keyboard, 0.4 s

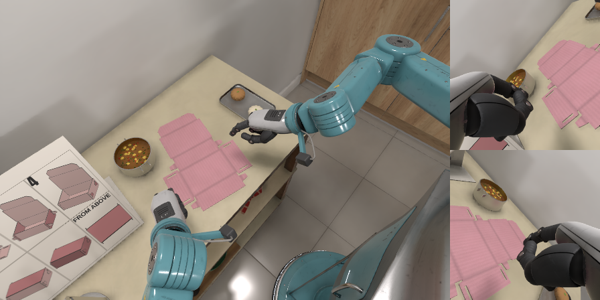R 50 561 353, -15 99 7, -84 -16 51, 0, tips 32 78 94, 29 110 121, 5 40 64. L -138 564 166, -5 99 11, 52 12 -85, 0, tips 32 -78 94, 28 -106 124, 5 -40 64. Base. Camera 1511, -5 86 51, 100 5 0

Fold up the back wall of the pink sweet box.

R> a65 f67 s16 i4 q9 j6 L> a23 f62 w42 i4 e11 j3
